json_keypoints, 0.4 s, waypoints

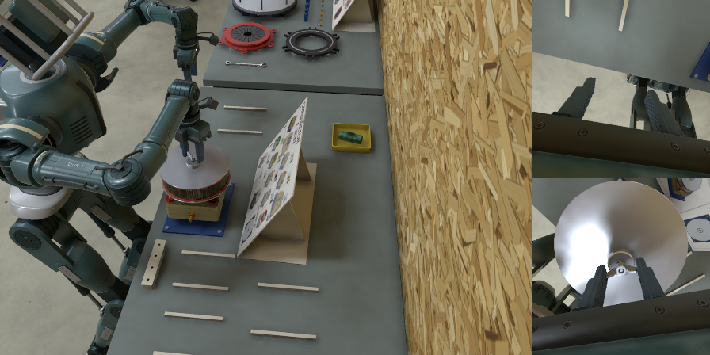R 412 -16 1033, 0 0 -100, 90 -44 0, 40. L 330 332 1052, 0 0 -100, 3 -100 0, 70. Base. Camera 769 -1126 2019, -10 72 -68, 99 12 -1
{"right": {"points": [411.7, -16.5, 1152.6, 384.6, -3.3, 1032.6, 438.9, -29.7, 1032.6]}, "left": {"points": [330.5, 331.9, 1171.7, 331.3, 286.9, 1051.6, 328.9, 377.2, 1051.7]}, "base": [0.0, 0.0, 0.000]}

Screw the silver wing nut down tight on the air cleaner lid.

{"right": {"points": [411.3, -16.7, 1146.5, 388.7, -5.6, 1026.4, 434.1, -27.6, 1026.5]}, "base": [0.0, 0.1, 0.000]}
